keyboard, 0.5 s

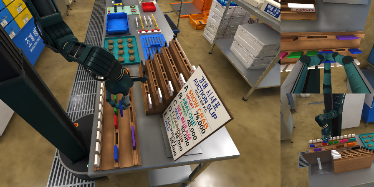R -85 476 359, -1 99 -13, -40 -12 -91, 3, tips 0 -7 150, 6 3 151, -13 8 152. Base. Camera 1411, -2 75 66, 100 3 0

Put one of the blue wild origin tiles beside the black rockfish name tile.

> d29 f5 w114 i4 j2 z4
